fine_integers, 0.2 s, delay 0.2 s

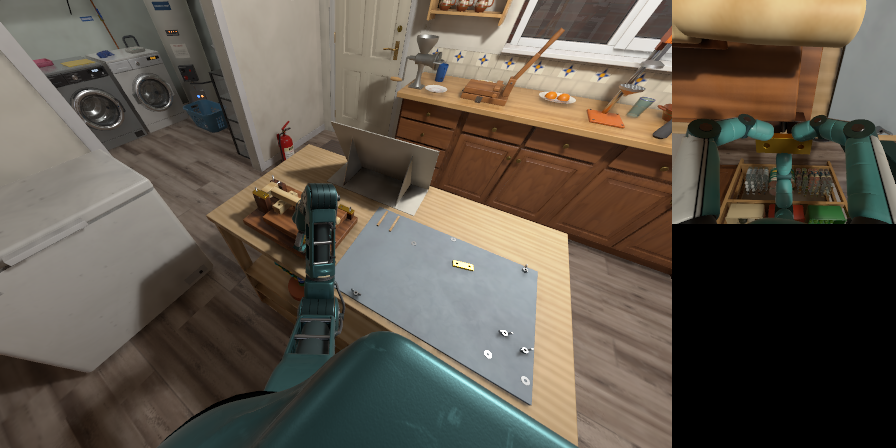R 374 -378 84, 0 4 -100, -89 45 2, 27, tips 0 -22 135, 16 9 136, -22 13 136. Base. Head -56 48. Camera 74 -66 647, 37 -55 -74, -83 -56 0
37433,-37815,8431,-16352,26580,561,2738,0,-2171,13530,1636,945,13555,-2196,1268,13602,0,0,0,-9788,8393

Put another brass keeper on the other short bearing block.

37439,-37834,7747,-16347,26593,521,1279,0,-2136,13496,1419,792,13420,-1786,1020,13419,2,0,1,-9781,8393
